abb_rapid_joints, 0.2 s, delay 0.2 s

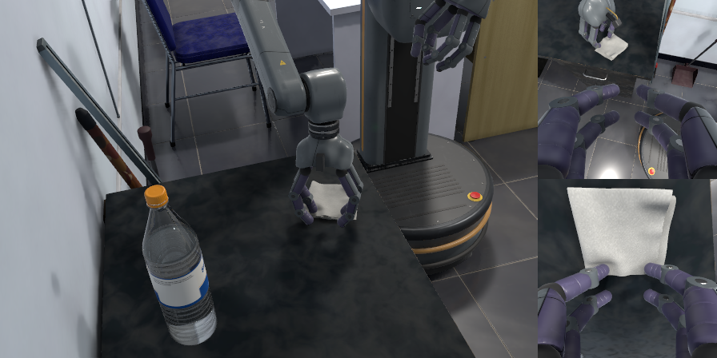R joints -32 124 6 91 -63 52 124, 629 -464 26, 19 -6 -98, 44 90 3, 48, tips 22 -34 176, 22 34 176, -22 34 176, -22 -34 176. L joints 98 32 -79 110 -80 66 -88, 446 -172 239, 12 -57 -81, -98 -20 0, 23, tips 22 21 176, 22 -21 176, -22 -21 176, -22 21 176. Torso joints 428. Camera 1479 -692 817, -78 11 -62, 21 97 -10
T_ROB_R: MoveAbsJ [-31.9,124.5,5.8,91.3,-63.3,51.5,124.3], vmax, fine, tool0;
T_ROB_R: g_MoveTo 48.4;
T_ROB_R: Set_thumb [22.2,-34.1,175.6];
T_ROB_R: Set_index [22.1,33.5,176.1];
T_ROB_R: Set_middle [-22.1,34.2,176.1];
T_ROB_R: Set_ring [-22.1,-34.2,176.2];
T_ROB_L: MoveAbsJ [97.9,31.8,-79.4,110.4,-79.7,65.9,-88.0], vmax, fine, tool0;
T_ROB_L: g_MoveTo 22.6;
T_ROB_L: Set_thumb [22.1,21.0,175.6];
T_ROB_L: Set_index [22.1,-20.8,175.6];
T_ROB_L: Set_middle [-22.1,-20.9,175.9];
T_ROB_L: Set_ring [-22.1,20.6,176.1];
Set_torso [428.4];

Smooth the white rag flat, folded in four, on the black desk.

T_ROB_R: MoveAbsJ [-31.8,123.4,6.1,91.9,-63.8,51.1,120.4], vmax, fine, tool0;
T_ROB_R: g_MoveTo 61.4;
T_ROB_R: Set_thumb [22.3,-42.8,176.6];
T_ROB_R: Set_index [22.1,38.0,176.1];
T_ROB_R: Set_middle [-22.1,37.5,176.1];
T_ROB_R: Set_ring [-22.1,-37.6,176.2];
T_ROB_L: MoveAbsJ [97.9,31.7,-79.4,110.3,-79.8,65.9,-88.1], vmax, fine, tool0;
T_ROB_L: g_MoveTo 22.5;
T_ROB_L: Set_index [22.1,-20.9,175.5];
T_ROB_L: Set_middle [-22.1,-20.9,176.0];
T_ROB_L: Set_ring [-22.1,20.5,176.2];
